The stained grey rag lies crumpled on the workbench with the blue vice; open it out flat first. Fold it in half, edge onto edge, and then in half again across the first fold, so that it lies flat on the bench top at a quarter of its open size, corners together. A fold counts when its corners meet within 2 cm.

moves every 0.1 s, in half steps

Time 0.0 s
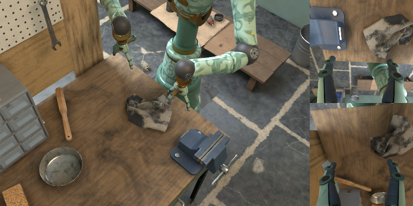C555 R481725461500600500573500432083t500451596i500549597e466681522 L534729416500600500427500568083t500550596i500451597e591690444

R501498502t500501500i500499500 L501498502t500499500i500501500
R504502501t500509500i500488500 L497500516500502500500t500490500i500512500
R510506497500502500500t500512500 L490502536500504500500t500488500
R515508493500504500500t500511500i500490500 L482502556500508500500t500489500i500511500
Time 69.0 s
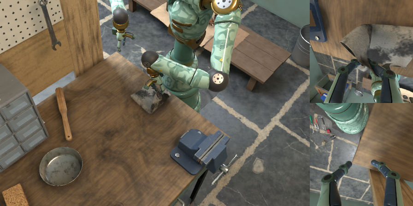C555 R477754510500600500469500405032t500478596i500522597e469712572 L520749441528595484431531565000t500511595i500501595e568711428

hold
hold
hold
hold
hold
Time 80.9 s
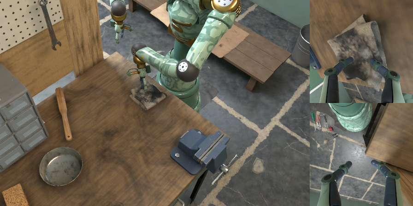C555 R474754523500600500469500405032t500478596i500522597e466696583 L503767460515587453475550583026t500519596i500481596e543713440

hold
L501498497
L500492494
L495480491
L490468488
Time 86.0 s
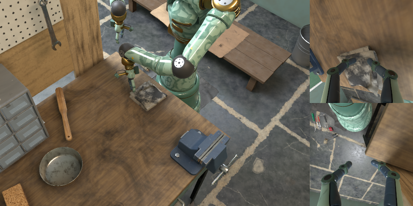C555 R474754523500600500469500405032t500478596i500522597e466696583 L492761454514591460468542585015t500514596i500488595e539708439

L541484523525482513500t500502501
L543488524525482513500
L543492524525480513500
L546498526525480513500
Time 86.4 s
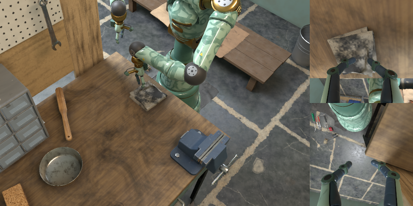C555 R474754523500600500469500405032t500478596i500522597e466696583 L500759460509598480453522586019t500515596i500485596e550711435

L548502527525482513500e558512486
L548506527525482513500e559510488
L543510524520484511500
L526518515513492507500
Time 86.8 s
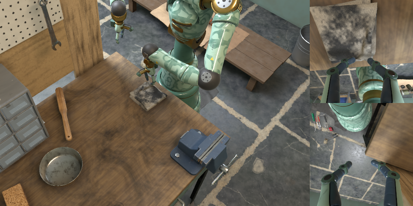C555 R474754523500600500469500405032t500478596i500522597e466696583 L510760465501600498441503581020t500516596i500485597e562714432

L511526507505498503500
L502530506
L499528504
L502522506
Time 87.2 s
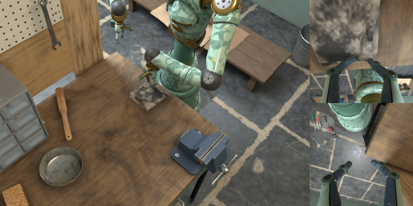C555 R474754523500600500469500405032t500478596i500522597e466696583 L511766467501600500440500580020t500516596i500485597e564717434

L501518504
L501512504
L503508501
hold
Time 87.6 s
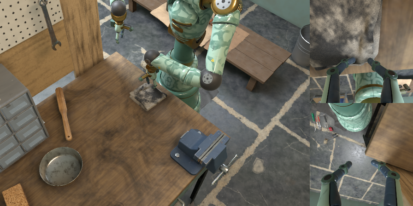C555 R474754523500600500469500405032t500478596i500522597e466696583 L511769468500600500440500580020t500516596i500485597e564718435

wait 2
Lt500504500i500496500
Lt500505500
Lt500505500
Lt500502500
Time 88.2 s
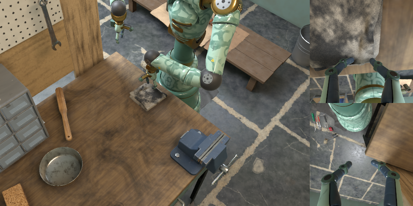C555 R474754523500600500469500405032t500478596i500522597e466696583 L511769467500600500440500580026t500519596i500482597e564718435

L503494501
L503484501t500499500
L500472500
L496460499
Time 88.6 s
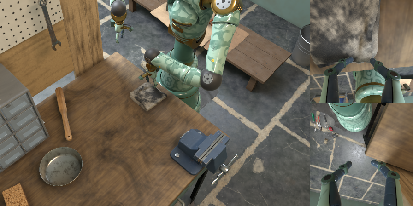C555 R474754523500600500469500405032t500478596i500522597e466696583 L511766468500600500440500580027t500520596i500481597e564717435

L482454497
L463456495e460482493
L446464494e448482500
L439474492e446484508
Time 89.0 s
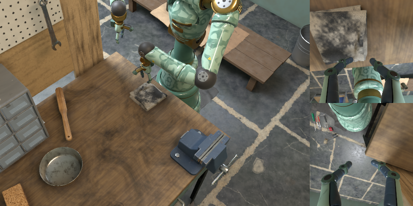C555 R474754523500600500469500405032t500478596i500522597e466696583 L505758467500600500440500580027t500520596i500481597e556714434

L441480493e451486511
L450482495
L467488494
L487494498
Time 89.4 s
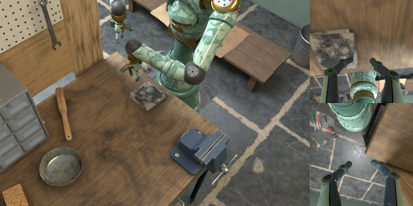C555 R474754523500600500469500405032t500478596i500522597e466696583 L492754465501600500440500580027t500520596i500481597e548711436

hold
hold
hold
L521504502500502500500t500497499i500504499
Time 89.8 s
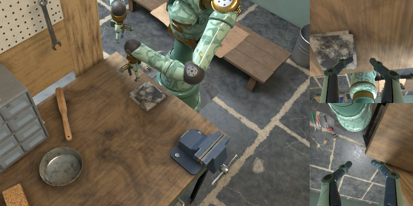C555 R474754523500600500469500405032t500478596i500522597e466696583 L491754465500600500440500580027t500519596i500481597e547711436

L539510505500506500500t500489497i500515495
L553512509500508500500t500496499i500505499
L560516511500508500500t500488496i500516494
L560522511500508500500t500503502i500495503
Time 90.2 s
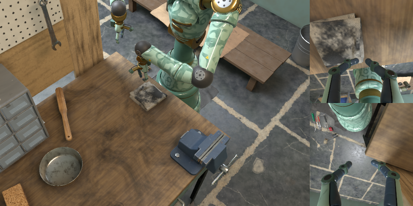C555 R474754523500600500469500405032t500478596i500522597e466696583 L503758467501600500445500583005t500509594i500494593e555713434

L557528514500508500500
L543532512
L528532510
L514530506
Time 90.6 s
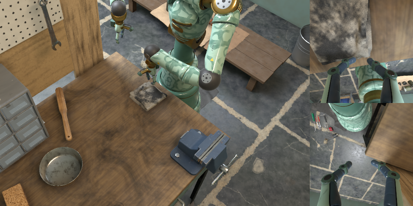C555 R474754523500600500469500405032t500478596i500522597e466696583 L510765469501600500447500585018t500515597i500486597e562716434

L507526502
L503522501e499502503
L503518501
L500510500
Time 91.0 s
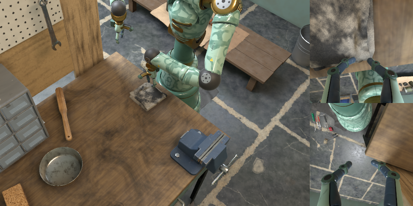C555 R474754523500600500469500405032t500478596i500522597e466696583 L511769469501600500447500585019t500515597i500485597e563717435

L502506499
hold
hold
L502500499i500499500
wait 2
L503492501t500506500i500493500
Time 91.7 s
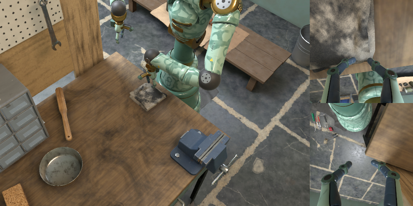C555 R474754523500600500469500405032t500478596i500522597e466696583 L511770469501600500447501585019t500515597i500486596e563718435

L502480499t500518499i500481499
L505464494t500516500i500483500
L507448489t500509500i500489500
L512434479t500502500i500497500
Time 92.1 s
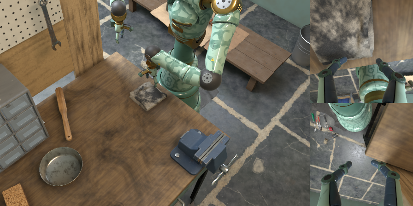C555 R474754523500600500469500405032t500478596i500522597e466696583 L511764468501600500447501585049t500531597i500471597e563715433

L520428464e521462466
L532438448e538456461
L542452433e558454463
L546462425
